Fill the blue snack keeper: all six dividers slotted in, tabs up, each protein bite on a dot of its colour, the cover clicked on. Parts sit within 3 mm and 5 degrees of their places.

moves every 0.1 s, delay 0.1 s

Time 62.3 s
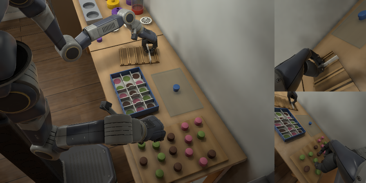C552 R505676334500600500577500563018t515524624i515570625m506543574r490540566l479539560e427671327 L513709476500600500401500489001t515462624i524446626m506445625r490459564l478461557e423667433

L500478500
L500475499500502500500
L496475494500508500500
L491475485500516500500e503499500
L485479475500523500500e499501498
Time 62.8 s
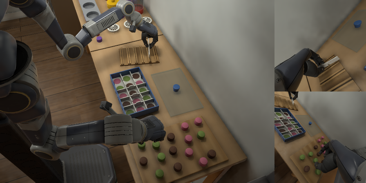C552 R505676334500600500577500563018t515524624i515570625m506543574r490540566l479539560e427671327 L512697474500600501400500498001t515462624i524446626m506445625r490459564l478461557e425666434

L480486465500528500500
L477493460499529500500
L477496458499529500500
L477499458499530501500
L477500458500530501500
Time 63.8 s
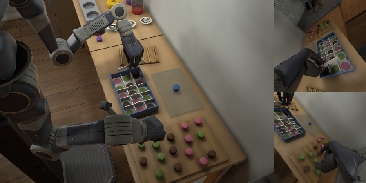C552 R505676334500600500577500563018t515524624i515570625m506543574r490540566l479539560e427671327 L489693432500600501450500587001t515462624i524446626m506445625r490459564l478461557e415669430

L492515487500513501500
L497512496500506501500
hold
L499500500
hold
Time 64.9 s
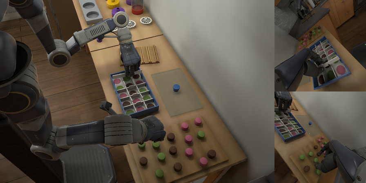C552 R505676334500600500577500563018t515524624i515570625m506543574r490540566l479539560e427671327 L486699427500600496463504593001t515462624i524446626m506445625r490459564l478461557e413670429

L499502499t501498499m500502499r500500499
L499502499500500500500
hold
hold
L499500500
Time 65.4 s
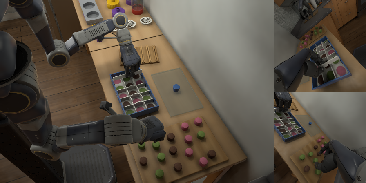C552 R505676334500600500577500563018t515524624i515570625m506543574r490540566l479539560e427671327 L487700427500600494461506592001t515462624i524446626m506446625r490460563l478461557e412670429

hold
hold
L500498500499502501500
L500496500498504502500
L500498500498503502500
L499501500
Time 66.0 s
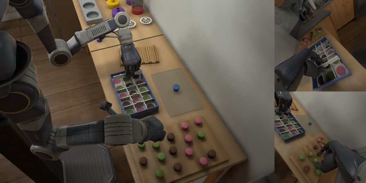C552 R505676334500600500577500563018t515524624i515570625m506543574r490540566l479539560e427671327 L487700427498600492464507593001t515462624i524446626m506446625r490460563l478461557e414670429

L499502499
L499502499
hold
hold
hold
L499502500
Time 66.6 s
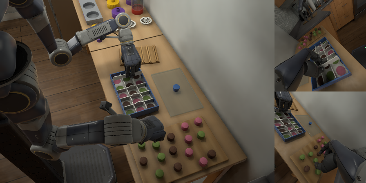C552 R505676334500600500577500563018t515524624i515570625m506543574r490540566l479539560e427671327 L487701427498600491464507593001t515462624i524446626m506446625r490460563l478461557e414669429

L499505500501500500500
L499504501
L500502501
L500501500501500497500
L499502500501500496500
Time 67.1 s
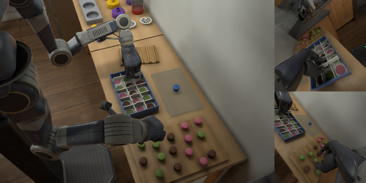C552 R505676334500600500577500563018t515524624i515570625m506543574r490540566l479539560e427671327 L487703427498600492464506593001t515462624i524446626m506446625r490460563l478461557e414669429

L498502499501500497500
L498502499501500498500
L498505499
L498508500
hold
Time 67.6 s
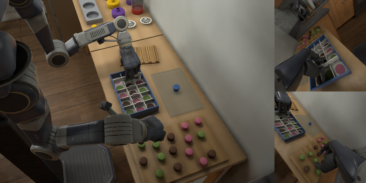C552 R505676334500600500577500563018t515524624i515570625m506543574r490540566l479539560e427671327 L487705427502600494465506593001t515462624i524446626m506446625r490460563l478461557e411670429

L499501500
L499500500
hold
L499500500
L500506500501500499500
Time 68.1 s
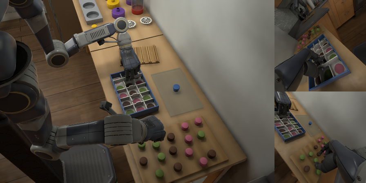C552 R505676334500600500577500563018t515524624i515570625m506543574r490540566l479539560e427671327 L487706427502600494464506593001t515462624i524446626m506446625r490460563l478461557e411670428

L500512499502500500500
L499512499
L499508500
hold
L499501500
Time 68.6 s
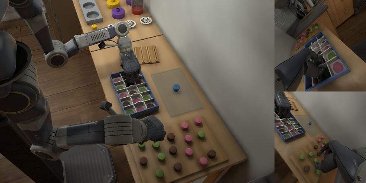C552 R505676334500600500577500563018t515524624i515570625m506543574r490540566l479539560e427671327 L487711427502600496465505593001t515462624i524446626m506446624r490460563l478461557e410670428

hold
hold
R495500510503496501500 Lt500499500m500501500
R492505519506491504500 L499499500i500501500m500501500
R492523518509487506500 Lt500501500i500499500m500499500
R495541513512483508500 Lt500502500i500497500m500497500
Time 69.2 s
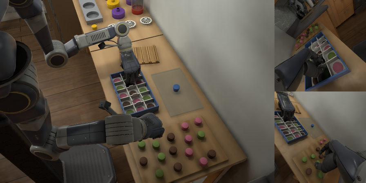C552 R503677338497600504573499568018t515524624i515570625m506543574r490540566l479539560e427671327 L487711427502600496465505593001t515462624i524446626m506446625r490460563l478461557e410670428

R498549507512482510500 L499498500t500504500i500496500m500496500
R500546503511484509500 L500494499t500504500i500495500m500496500
R500535501508488507500 L500486500t500502500i500495500m500496500r500500501l500500501
R500523500505491505500 L499477500500499500500t500501500r500500502l500500502
R499511499 L498468501500494500500
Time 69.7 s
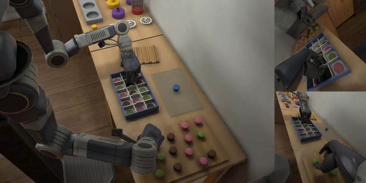C552 R502700343477595520551494586018t515524624i515570625m506543574r490540566l479539560e432671329 L487708427502600496464505593010t515466624i524441626m506441625r490460563l478461557e410670428

L498460501501487500500t500501500m500499501r500500502
R498499500500500500500 L496451505501480500500
R499499500 L495444510500476500500
L493444518500475501500
L490448527501475502500
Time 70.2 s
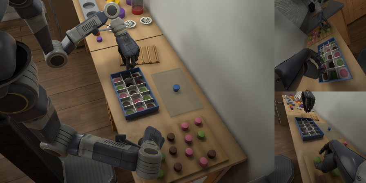C552 R502703343474594522547493588018t515524624i515570625m506543574r490540566l479539560e434671329 L486684429503600497440504580013t515467624i524439626m506439626r490460566l478461559e410670428

L485459538501474502500
L481471548500474501500
L479484554500475501500
L478494556500475501500
L478499554500476502500
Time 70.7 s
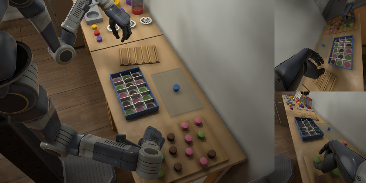C552 R502703343474594521547493588018t515524624i515570625m506543574r490540566l479539560e434671329 L478664452502600499409502542013t515467624i524439626m506439626r490460566l478461559e416669432

L480500550501478502500
L486500538501483501500
L491501524501489501500
L495500511501495501500
L498499503
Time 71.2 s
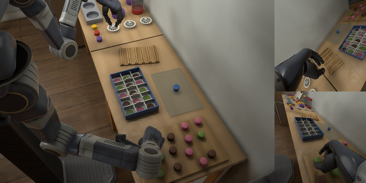C552 R502703343474594521547493588018t515524624i515570625m506543574r490540566l479539560e434671329 L469664475500600500400500507013t515467624i524439626m506439626r490460566l478461559e418668436

L499500500500500500500
hold
R499500500t500498500i500502500
R499505499
R499509499i500501500
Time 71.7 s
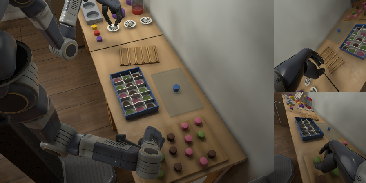C552 R502703343474594521547493588019t515523624i515571625m506543574r490540566l479539560e434671329 L469664476500600500400500506013t515467624i524439626m506439626r490460566l478461559e418668436

R500510499
R500508499
R499504499
hold
hold
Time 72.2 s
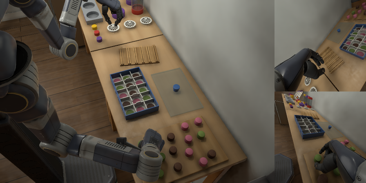C552 R502707343474594521547493588021t515522624i515572625m506543574r490540566l479539560e434671329 L469664476500600500400500506013t515467624i524439626m506439626r490460566l478461559e418668436

hold
Rt500505500i500496500
hold
Rt500505500i500496500
Rt500504500i500495500
Rt500504500
Rt500501500i500499500
